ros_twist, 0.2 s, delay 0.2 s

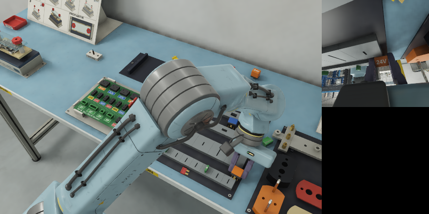R 431 -253 17, -49 4 -87, -6 -100 -1, 25. Camera 12 -327 703, 55 39 -74, 53 -84 -5

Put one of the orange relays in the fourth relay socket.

twist: {linear: {x: 0.000, y: 0.000, z: 0.045}, angular: {x: 0.00, y: 0.00, z: 0.00}}
gripper: {position: 0.000}
